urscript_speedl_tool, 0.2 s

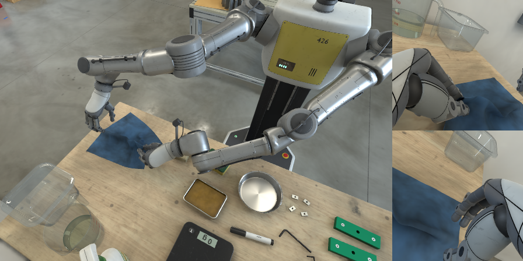R -357 699 551, 1 100 0, -54 1 -84, 44, tips 14 21 134, 25 81 135, 6 81 135, -11 81 131. L -202 712 436, -66 53 52, 62 0 78, 0, tips 17 -42 136, 18 -57 136, 7 -48 68, -11 -46 60. Camera 759, 1 80 60, 100 -1 0

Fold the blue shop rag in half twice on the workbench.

speedl(in_tool([-0.022, 0.000, 0.102, 0.03, -0.01, -0.01]), a=5) # right
rq_move(147) # right
set_thumb([0.000, 0.000, 0.000]) # right
set_index([0.000, 0.000, 0.000]) # right
set_middle([0.000, 0.000, 0.000]) # right
set_ring([0.000, 0.000, 0.000]) # right
speedl(in_tool([0.000, 0.000, 0.000, 0.00, 0.00, 0.00]), a=5) # left
rq_move(255) # left
set_thumb([0.005, -0.013, -0.005]) # left
set_index([0.007, 0.006, -0.005]) # left
set_middle([0.000, 0.000, 0.000]) # left
set_ring([0.000, 0.000, 0.000]) # left
